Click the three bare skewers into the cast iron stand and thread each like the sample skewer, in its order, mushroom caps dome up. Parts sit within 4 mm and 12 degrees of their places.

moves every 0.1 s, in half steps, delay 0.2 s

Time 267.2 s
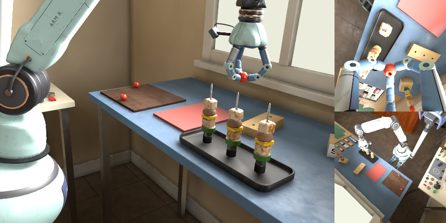C520 R553547442500600501581500559022t500480632i516508632m484509632e466476438

R527492398
R526496410
R524504427
R520508450
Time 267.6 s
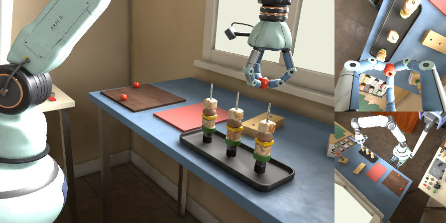C520 R560545418500600501581500559022t500480632i516508632m484509632e474481428

R514508471
R507504486
R503502495
hold
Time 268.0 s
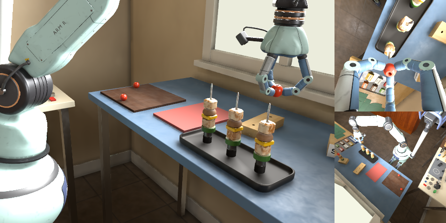C520 R563546410500600500581500559022t500480632i516508632m484509632e477485424

Ri493495496m507495496
hold
hold
R491508505
R482516509
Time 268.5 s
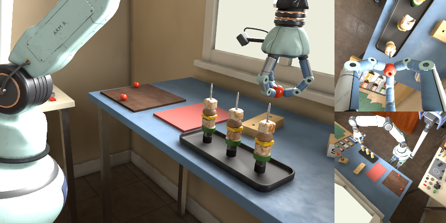C520 R563546410500600500581500559022t500480632i516508632m484508632e477485424

R483518507
R492518503
R500518500
R500522500
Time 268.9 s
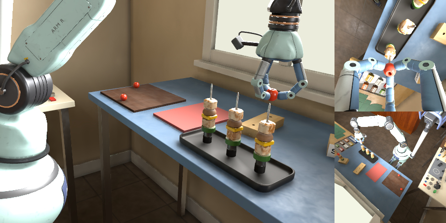C520 R560549411500600500581500559022t500480632i516507632m484508632e475483425

R500532500
R500540500
R500540500
R500534500
